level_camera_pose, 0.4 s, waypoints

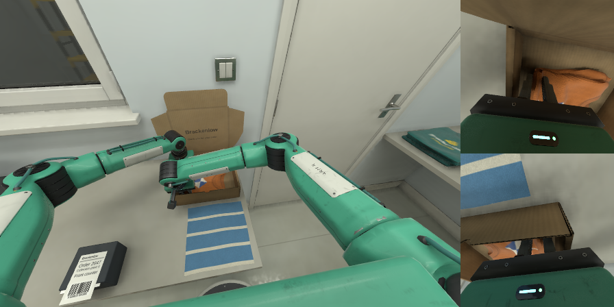R -198 606 391, 2 96 28, -99 6 -15, 21. L -220 607 517, 5 100 8, 99 -6 15, 21. Base. Camera 646, 0 69 73, 100 0 0
R451652348502596528401506485021 L445652379505600508599494515021 B500500500

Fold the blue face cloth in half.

R447648347486596526402490485021 L442648379489599505598510515021
